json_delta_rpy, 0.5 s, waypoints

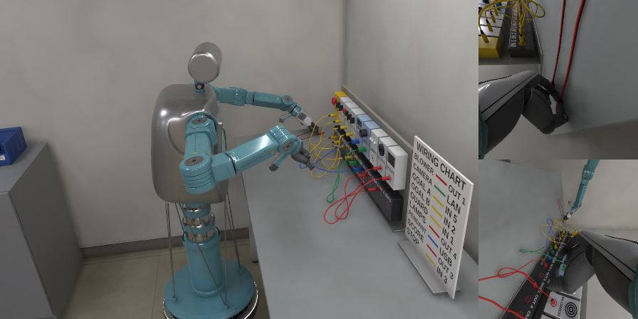R 441 -341 229, 67 1 -74, -1 100 0, 15, tips 17 26 106, 17 68 108, 6 43 74. L 654 469 2, 63 22 -75, -34 94 -1, 1, tips 18 -34 106, 20 -57 108, 6 -43 67. Base. Camera 133 -1658 921, 4 90 -44, 99 -9 -9

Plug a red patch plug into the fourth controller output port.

{"right": {"position": {"x": 0.3, "y": 0.4, "z": 0.0}, "thumb": {"thumb_x": -0.1, "thumb_y": -0.1, "thumb_z": 0.1}, "index": {"index_x": 0.2, "index_y": 0.1, "index_z": -0.1}, "middle": {"middle_x": 0.0, "middle_y": 0.3, "middle_z": -0.7}}, "left": {"position": {"x": -3.7, "y": -1.0, "z": 20.1}, "rotation": {"roll": 0.3, "pitch": 0.1, "yaw": -0.3}, "grip": 0.00, "thumb": {"thumb_x": 1.9, "thumb_y": -15.0, "thumb_z": -8.4}, "index": {"index_x": 1.5, "index_y": 15.9, "index_z": -10.1}, "middle": {"middle_x": 0.0, "middle_y": -1.0, "middle_z": -4.0}}, "base": {"forward": 0.0, "left": -0.1, "turn_left": 0.0}}
